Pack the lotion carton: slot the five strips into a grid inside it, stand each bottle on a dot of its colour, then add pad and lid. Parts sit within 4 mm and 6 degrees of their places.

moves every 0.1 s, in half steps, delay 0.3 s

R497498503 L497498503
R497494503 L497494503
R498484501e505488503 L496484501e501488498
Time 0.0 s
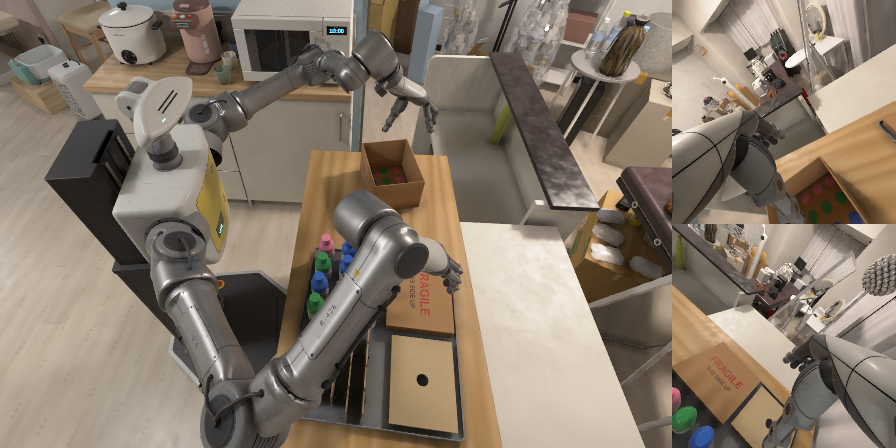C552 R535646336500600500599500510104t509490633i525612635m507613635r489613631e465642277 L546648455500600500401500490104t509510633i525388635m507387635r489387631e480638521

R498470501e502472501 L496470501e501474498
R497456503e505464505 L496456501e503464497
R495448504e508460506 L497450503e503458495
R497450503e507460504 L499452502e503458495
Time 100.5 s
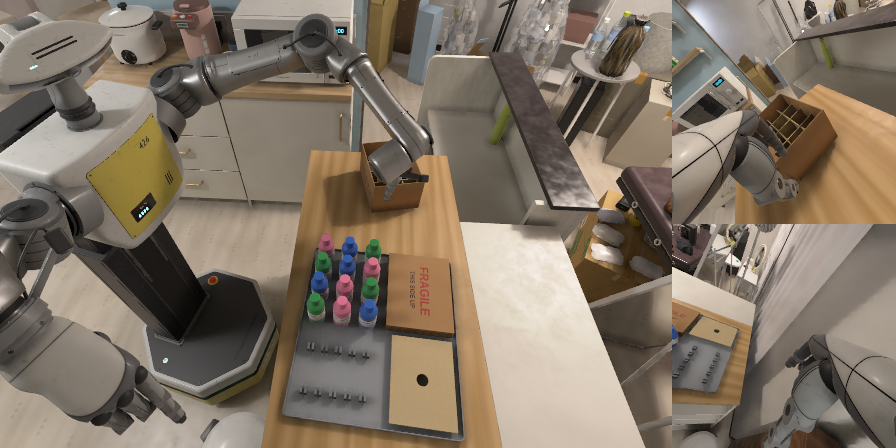C552 R439614278500600500588500452072t509490633i517608636m506547581r489543572e341593259 L534682427500600503482503402023t514477634i517422635m507453580r489456571e486597467

L471506413496536499500
L474506418496536501500
L477506426498532501500
L481504447498524499500
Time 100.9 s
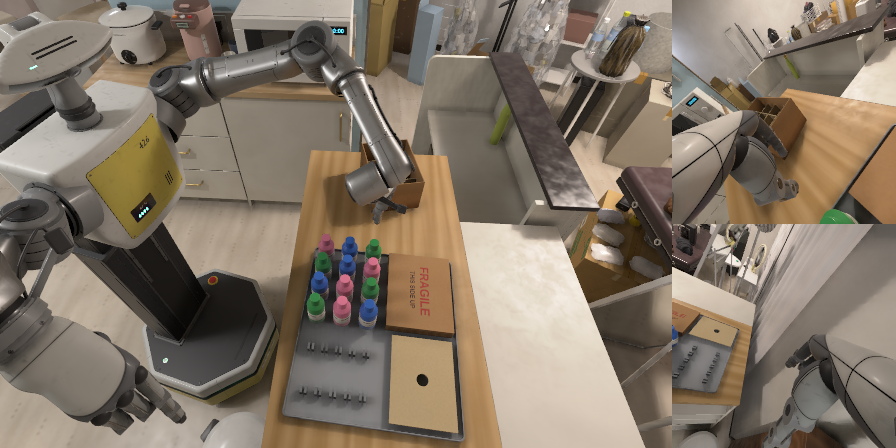C552 R439614278500600500588500452072t509490633i517608636m506547581r489543572e341593259 L528684407500600501455501411023t514477634i517422635m507453580r489456571e486596456

L487502468498514499500
L494500487498506501500
hold
hold
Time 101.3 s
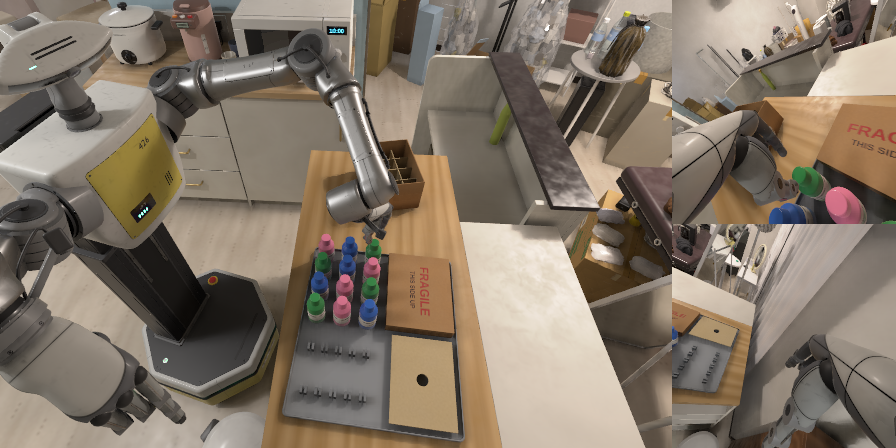C552 R439614278500600500588500452072t509490633i517608636m506547581r489543572e341593259 L523686392500600500437500422023t514477634i517422635m507453580r489456571e485596447

hold
L498504501
L500512500
L500522500
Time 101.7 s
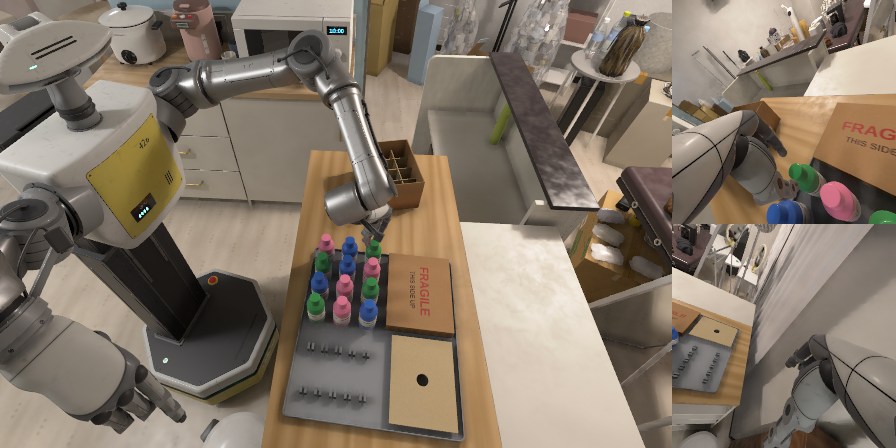C552 R439614278500600500588500452072t509490633i517608636m506547581r489543572e341593259 L523686391500600500436500423023t514477634i517422635m507453580r489456571e485597446

L501528502
L499526502
L499516502
L497508503
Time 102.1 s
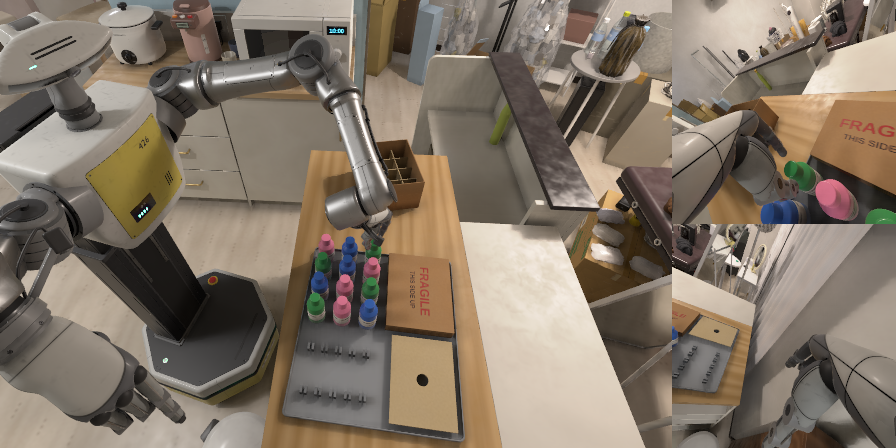C552 R439614278500600500588500452072t509490633i517608636m506547581r489543572e341593259 L523689390500600500436500423023t514477634i517422635m507453580r489456571e485599445

hold
L499498502
Lt501497500i500501500
Lt501494500i500505500
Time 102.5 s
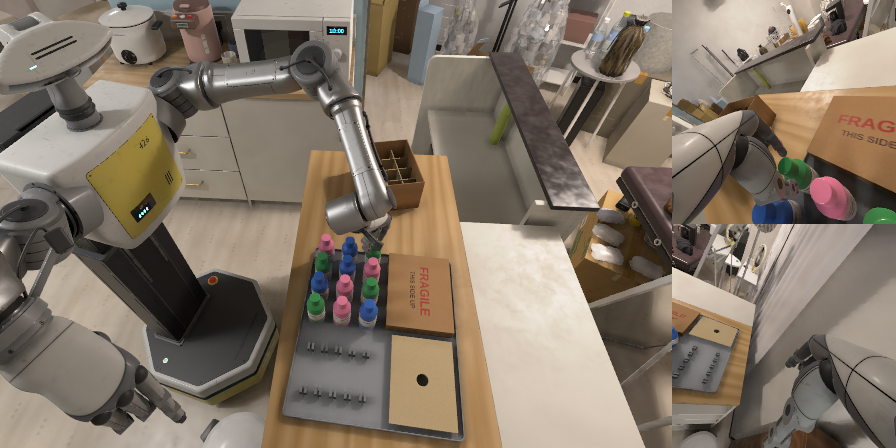C552 R439614278500600500588500452072t509490633i517608636m506547581r489543572e341593259 L523693391500600500436500423023t514477634i517422635m507453580r489456571e486601444

Lt501494500
Lt501495500i500505500
Lt501495500i500505500
Lt501496500i500505500
Lt501496500i500505500
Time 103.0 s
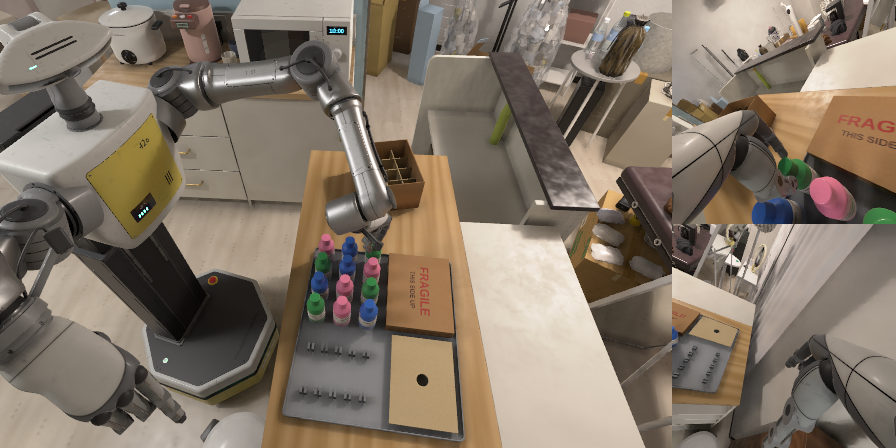C552 R439614278500600500588500452072t509490633i517608636m506547581r489543572e341593259 L523693390500600500436500423016t515471634i517426635m507453580r489456571e486601444

Lt500499500i500502500
Lt500494498i500506498m500500499r500500499
Lt501489496i501511496m500500496r500500497
Lt501485495i502514495
Lt501486496r500500497
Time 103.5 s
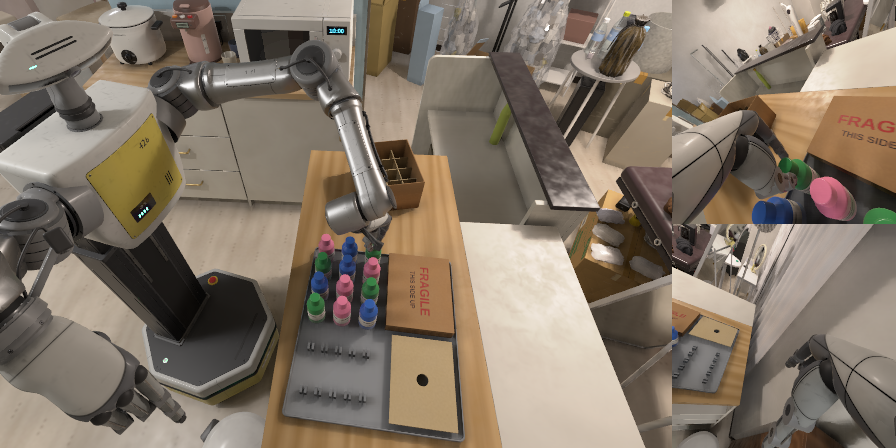C552 R439614278500600500588500452072t509490633i517608636m506547581r489543572e341593259 L523693390500600500436500423011t515468635i517429636m507453580r489456571e486601444

Lt501486496m500500497r500500497
Lt501486496m500500497r500500497
Lt501486496m500500497r500500497
Lt501486496m500500497r500500497
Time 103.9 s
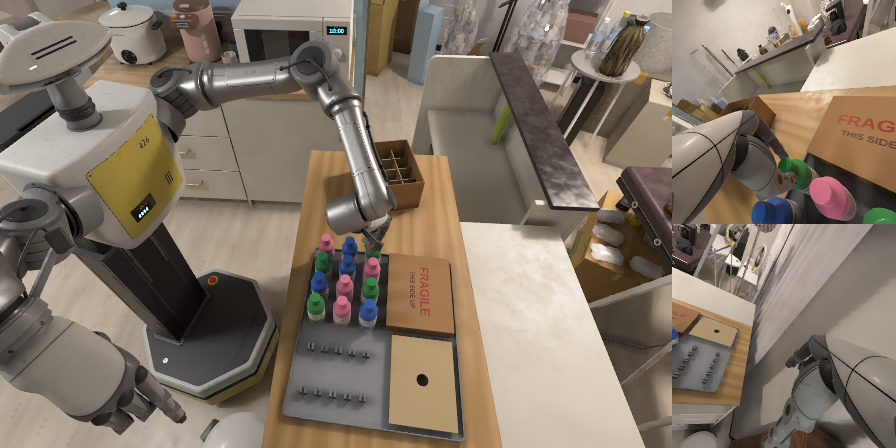C552 R439614278500600500588500452072t509490633i517608636m506547581r489543572e341593259 L523693390500600500436500423009t516467634i517431635m507453576r489456568e486601444

Lt501486496m500500497r500499497
Lt501486496m500500497r500499497
L499496504t501486496m500500497
Lt501486496m500499497r500499498
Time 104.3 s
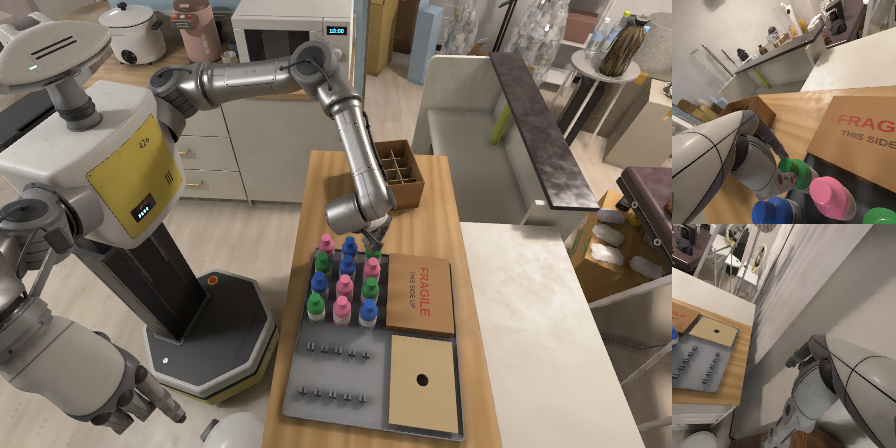C552 R439614278500600500588500452072t509490633i517608636m506547581r489543572e341593259 L523693390500600500436500423009t516467634i517431635m507453573r489456565e486601444

Lt501486496
Lt501486496r499499499
Lt501486496r499499499
L497490503t501486496
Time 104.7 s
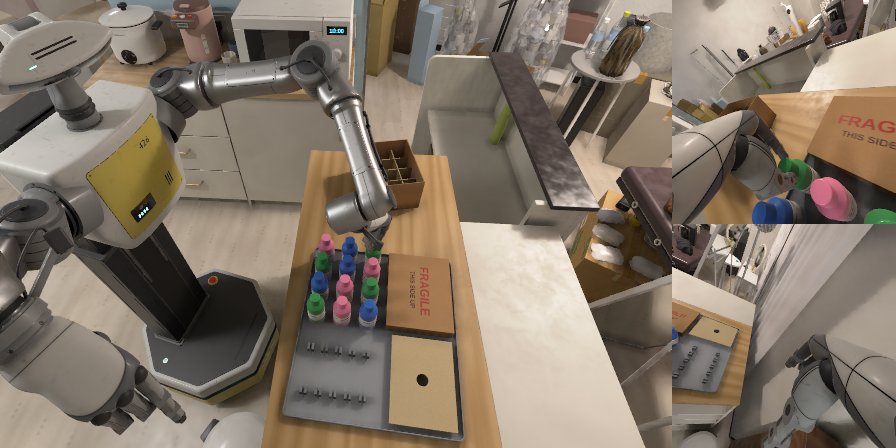C552 R439614278500600500588500452072t509490633i517608636m506547581r489543572e341593259 L524693391500600500436500423009t516467634i517431635m507452569r489455562e486601444

L497476503t501486496e495484495
L499450502t501486496
L499420502t501486496
L497398505t501486496
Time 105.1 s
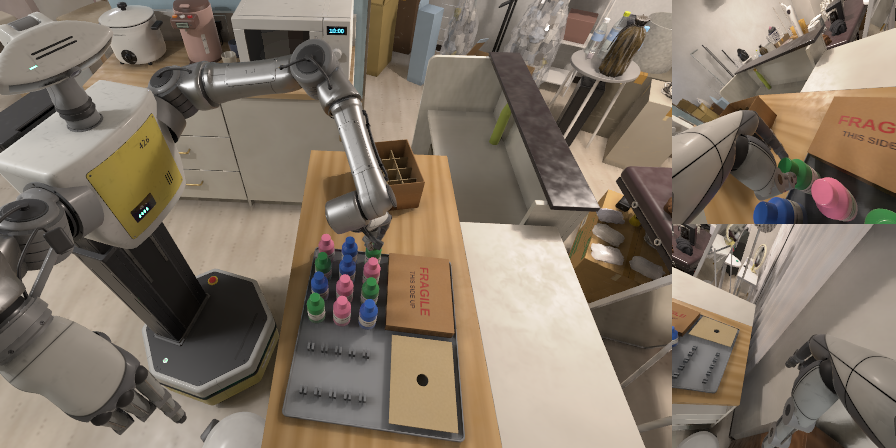C552 R439614278500600500588500452072t509490633i517608636m506547581r489543572e341593259 L523692391500600500436500423009t516467634i517431635m507452568r488454560e486601444

L498390509t501486496
L502400530t501486496
L509422562t501486496
L516452591t501486496
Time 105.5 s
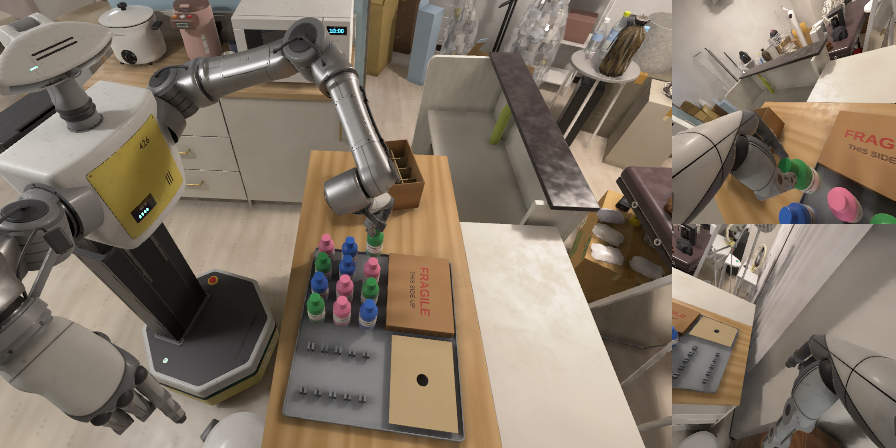C552 R439614278500600500588500452072t509490633i517608636m506547581r489543572e341594259 L523674391500600499436500423009t516467634i517431635m507452568r488454560e483591447

L521480609t500486496
L520496613t500486496
L519500611t500486496
L519500611t500486496e481498580
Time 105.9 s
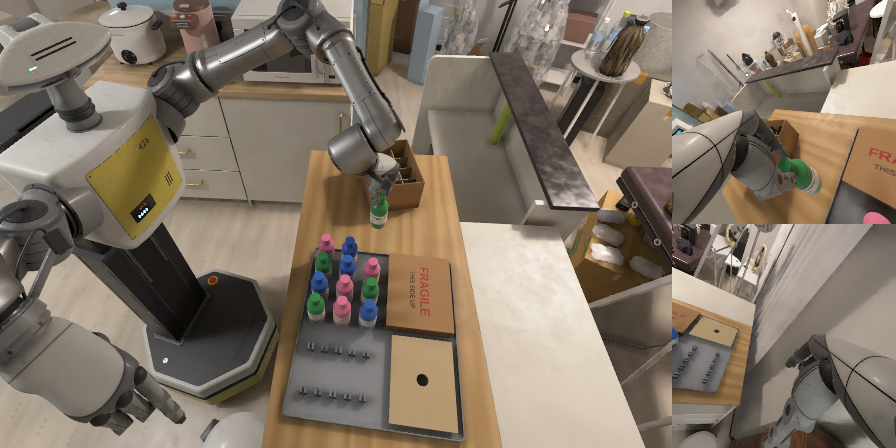C552 R439614278500600500588500452072t509490633i517608636m506547581r489543572e341594259 L526660406500600499436500423009t516467634i517431635m507452568r488454560e480581460

L517500612t500486496e478498577
L517500612t500486496
L518500613t500486496
L520500613t500486496
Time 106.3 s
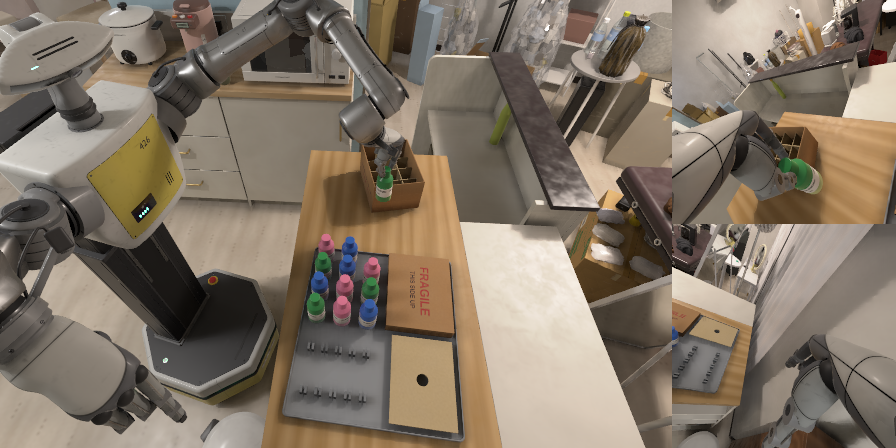C552 R439614278500600500588500452072t509490633i517608636m506547581r489543572e341594259 L531660430500600499436499423009t516467634i517431635m507452568r488454560e477580481

L520500613t500486496
L519500609t500486496
L517500603t500486496
L513498584t500486496e474506541
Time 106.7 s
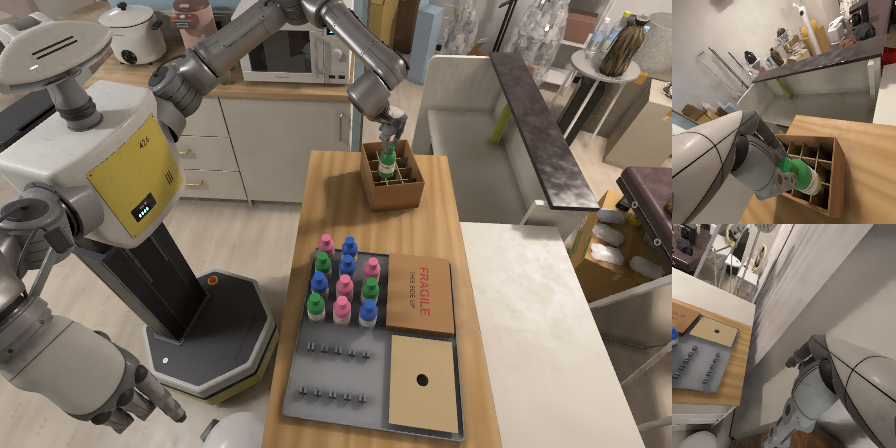C552 R439614279500600500588500452072t509490633i517608636m506547581r489543572e341594259 L536661454500600499436499423009t516467634i517431635m507452568r488454560e470582499

L508498556t500486496
L502496530t500486496
Lt500486496i502513497
Lt500486496
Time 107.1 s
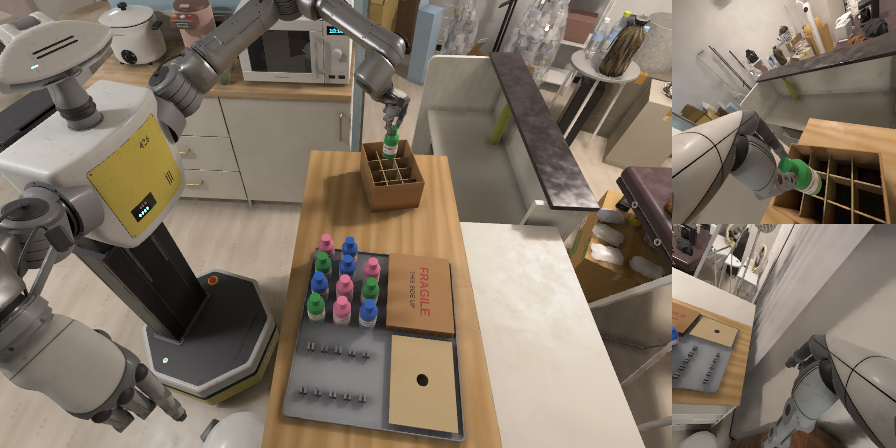C552 R439614279500600500588500452072t509490633i517608636m506547581r489543572e341594259 L540661474499600499436499423009t516467634i517431635m507452568r488454560e463584512

L498498501t500486496
Lt500486496i502513496
Lt500486496
Lt500486496
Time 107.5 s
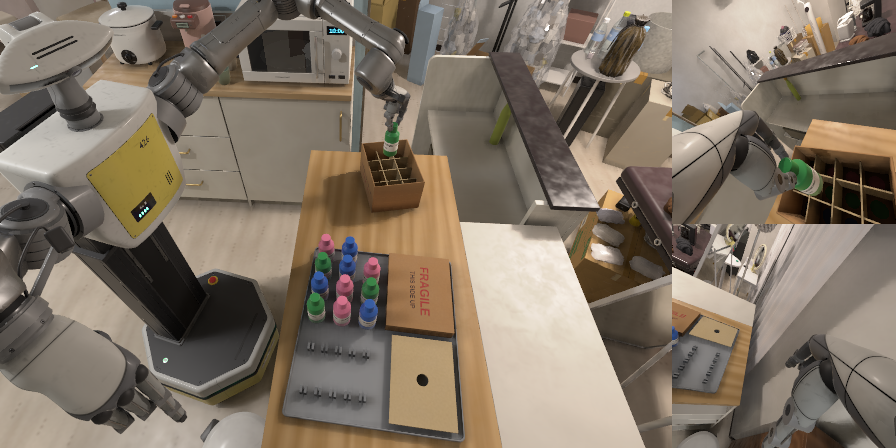C552 R439614279500600500588500452072t509490633i517608636m506547581r489543572e341594259 L540661477500600500436499423009t516467634i517431635m507452568r488454560e462585514

L498498499t500486496
Lt500486496
Lt500486496
Lt500486496
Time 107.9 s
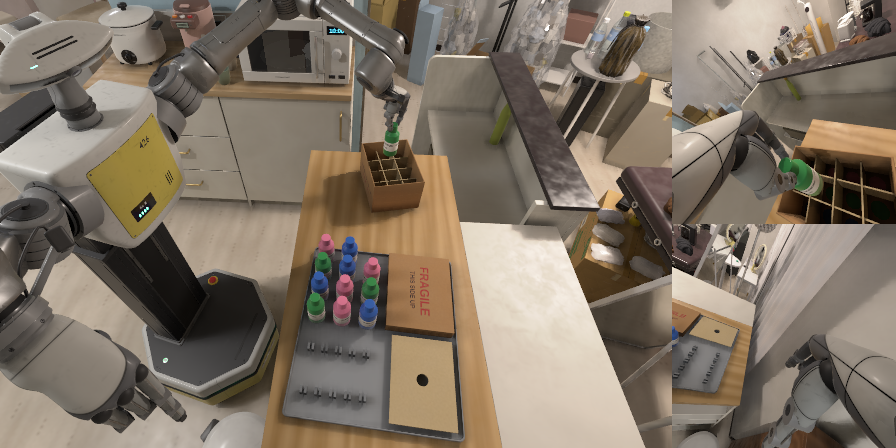C552 R439614279500600500588500452072t509490633i517608636m506547581r489543572e341594259 L540661477500600500436500423009t516467634i517431635m507452568r488454560e462585514

Lt500486496
L498498501t500486496
L499508496502500499500t500486496
L498522494t500486496
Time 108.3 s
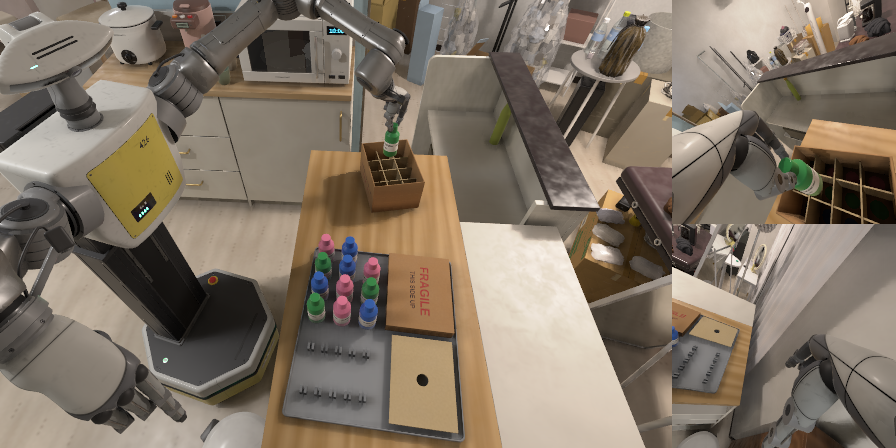C552 R439614279500600500588500452072t509490633i517608636m506547581r489543572e341594259 L540661477500600500436500423009t516467634i517431635m507452568r488454560e462585514

L499540496t500486496
L498554501t500486496
L498556501t500486496
L498552501t500486496
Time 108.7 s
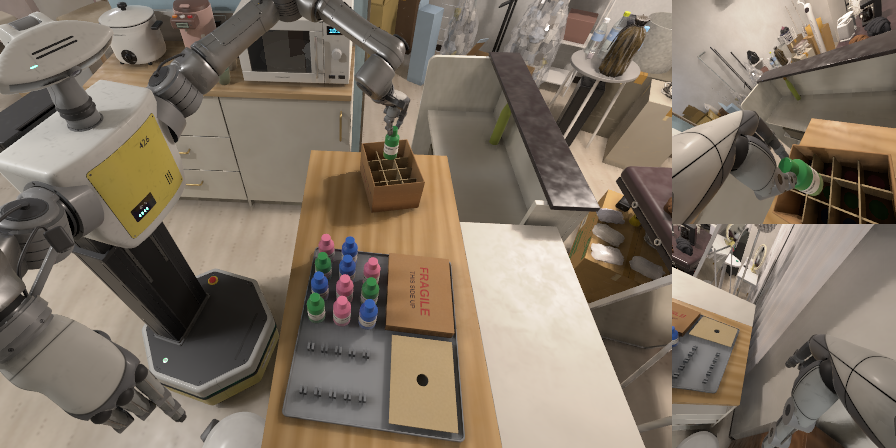C552 R439614279500600500588500452072t509490633i517608636m506547581r489543572e341594259 L541664476500600501436500423009t516467634i517431635m507452568r488454560e463586513

L496560501t500486496
L496570501t500486496e524526483
L498566501t500486496e522526483
L499552502t500486496e517522487
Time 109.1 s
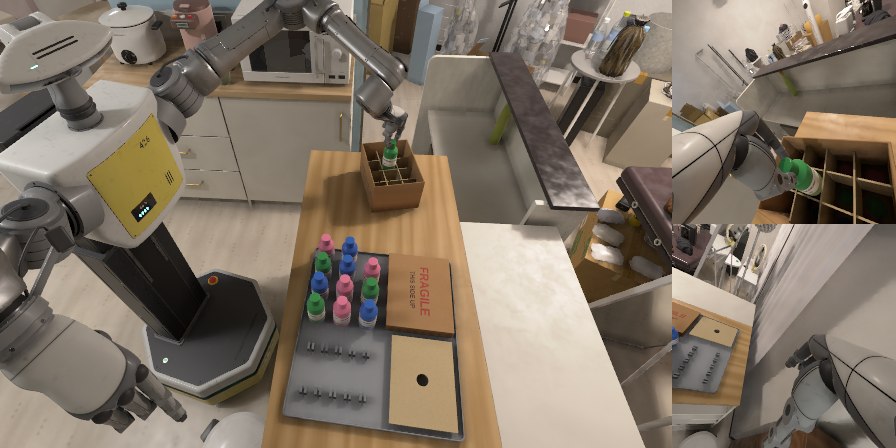C552 R439614279500600500588500452072t509490633i517608636m506547581r489543572e341594259 L541678476500600501436500423009t516467634i517431635m507452568r488454560e467590512

L499534502t500486496
L496520501t500490497i501510497
L496508501t500497499i500503499
Lt500501500i500499500
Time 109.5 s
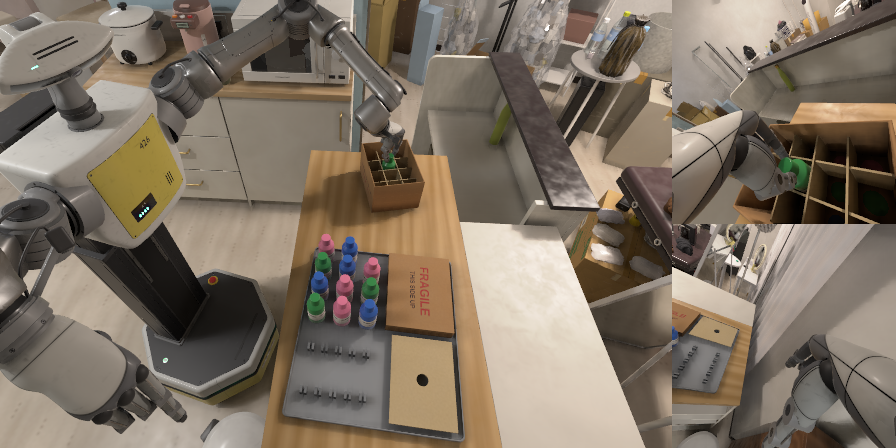C552 R439614279500600500588500452072t509490633i517608636m506547581r489543572e341594259 L541691476500600501436500423009t516467634i517431635m507452568r488454560e471595509

hold
Lt500501500i500499500
hold
Lt499502500i500498500
hold
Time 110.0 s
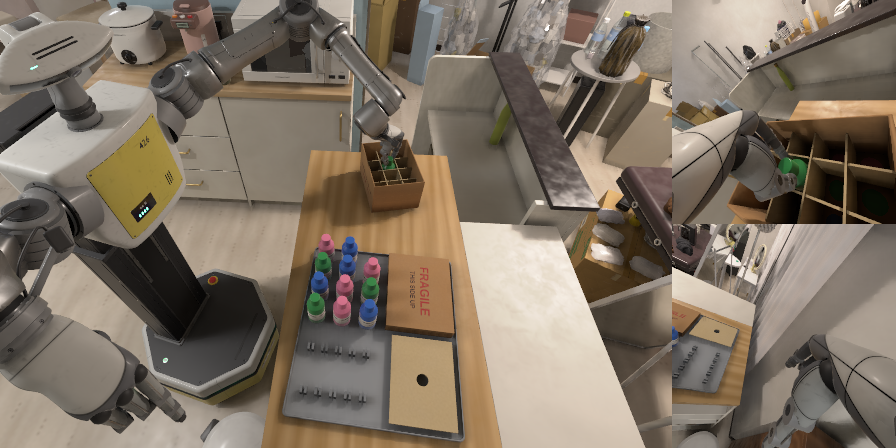C552 R439614279500600500588500452072t509490633i517608636m506547581r489543572e341594259 L541693476500600501436500423012t515469634i517429635m507452568r488454560e472597508

hold
Lt500501500m500500501r500501501
Lt500501500m500501506r500502505
Lt500501500i500499500m500502508r501501506
Lt500501500m500502508r501501506
Lm500500503r500501506
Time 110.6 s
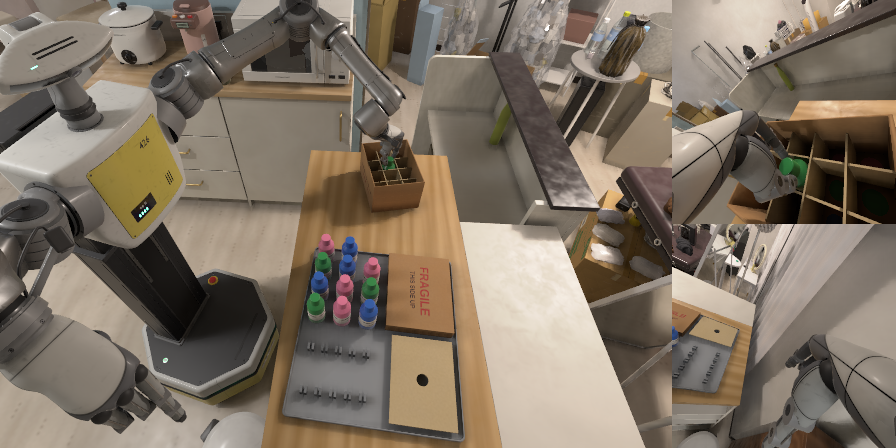C552 R439614279500600500588500452072t509490633i517608636m506547581r489543572e341594259 L541693476500600501436500423015t515471634i517427635m507452568r488454560e472597508

Lm500500502r500501505
L498496501i499500500m500500502
L498484501r500500502
L498468499t500503500i500498500m499500502
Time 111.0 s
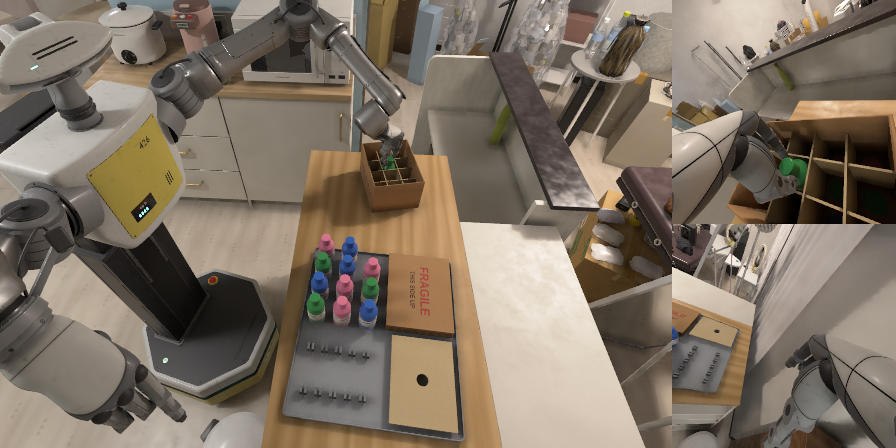C552 R439614279500600500588500452072t509490633i517608636m506547581r489543572e341594259 L541693476500600501436500423015t515472634i517426636m507454577r489456567e472597508

L493444490t499505500i500496500m499499502
L487428475500498500500
L473450443500490500500m500499501
L463484413500482500500
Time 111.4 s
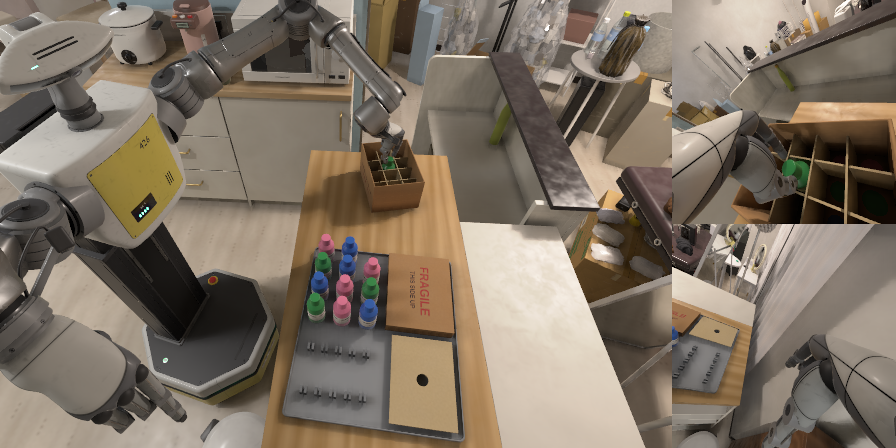C552 R439614279500600500588500452072t509490633i517608636m506547581r489543572e341594259 L541690476500600501436500423016t515472634i516426636m507454578r489456571e471595509

L461504399501480502500e543494419
L460508395501480502500
L458506396500480500500
L455506401500480500500
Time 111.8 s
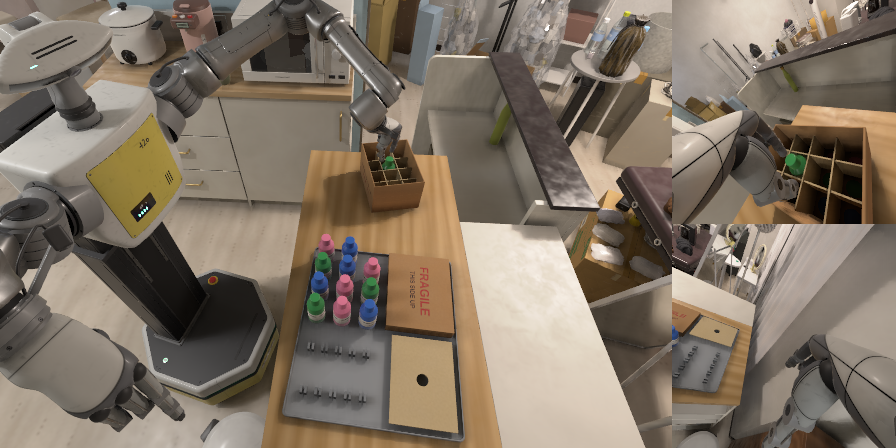C552 R439614279500600500588500452072t509490633i517608636m506547581r489543572e341594259 L535680464501600500442500419023t514477634i516422636m507453580r489456571e472591504

L455508401500482500500
L457508400499482502500
L459508399499482502500
L459508399498482501500e518516403
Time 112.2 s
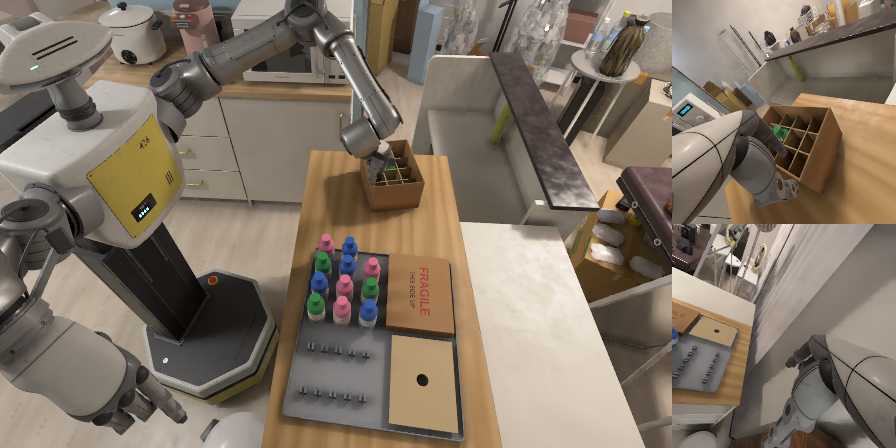C552 R439614278500600500588500452072t509490633i517608636m506547581r489543572e341594259 L527682441501600501455501411023t514477634i516422636m507453580r489456571e480590486

L457508400498482501500
L457506402500482500500
L461506409500482500500
L464506419498484501500
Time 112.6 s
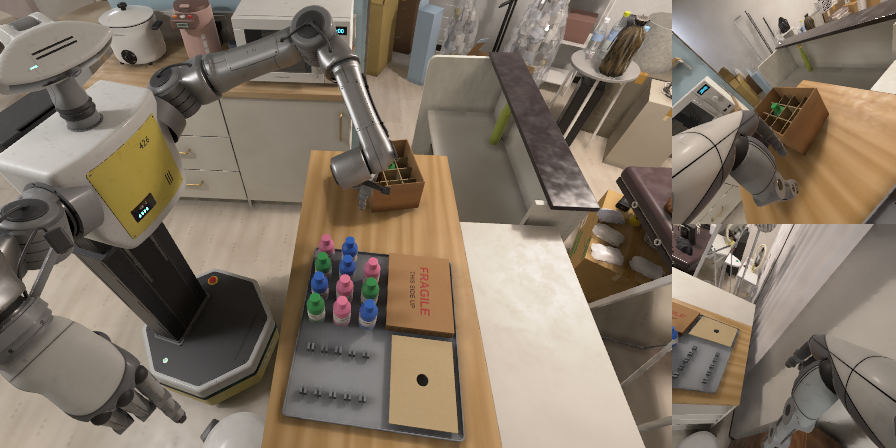C552 R439614278500600500588500452072t509490633i517608636m506547581r489543572e341594259 L517684419500600500468500405023t514477634i516422636m507453580r489456571e485594466

L473504441498488501500
L483502463498494501500
L492500486
hold
